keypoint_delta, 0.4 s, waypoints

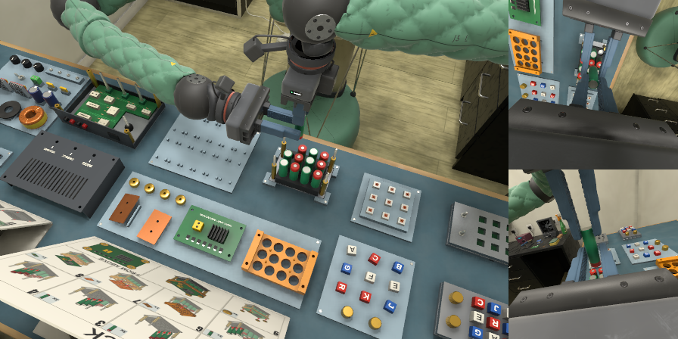R 71 542 417, 93 0 -37, -37 -1 -93, 23. L 76 501 416, 0 100 -1, 37 1 93, 17. Base. Camera 698, -1 86 52, 100 1 0

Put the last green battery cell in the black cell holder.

R488500505501501499501501499 L501500499492499486504500518 B500500500
